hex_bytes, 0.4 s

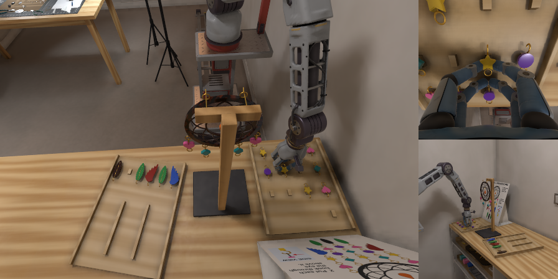R 268 723 367, 0 100 0, -100 0 -6, 13, tips 18 -14 146, 18 14 146, -18 8 144, -18 -8 144. Base. Camera 1551, -2 83 56, 100 2 0

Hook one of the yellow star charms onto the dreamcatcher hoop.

80683E5D782B88F7E3FFF800800800800800800800800800800800800800800800
